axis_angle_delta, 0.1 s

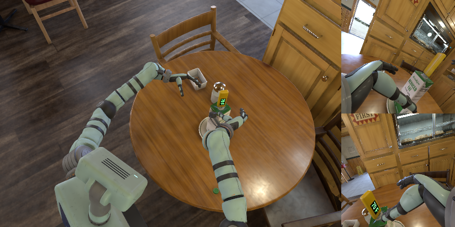R 692 75 354, 40 75 -53, 89 -46 1, 74, tips 13 -4 105, 20 83 106, 5 83 105. L 687 326 226, 2 -97 -25, -100 -2 0, 81, tips 13 10 103, 18 -89 104, 4 -89 106. Camera 178 -302 1320, 28 44 -85, 84 -55 -1

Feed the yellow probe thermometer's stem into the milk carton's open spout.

done
